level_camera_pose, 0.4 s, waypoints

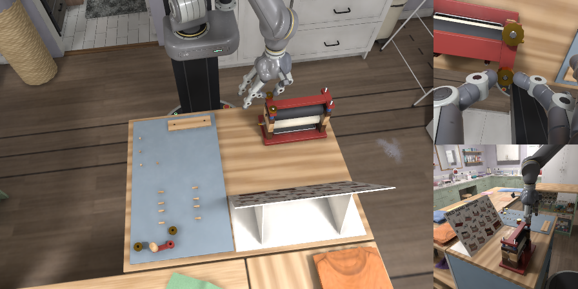R 146 851 759, 1 100 0, -97 1 -23, 21, tips 0 -24 175, 30 94 177, 0 20 177, -30 94 177. Base. Camera 1055, -3 84 54, 100 4 0
R537713440501600500403501477021t500500500i500500500m500500500r500500500 B500500500

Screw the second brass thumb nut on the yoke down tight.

R536713440500600501415500552006t500514495m500481492r500501500
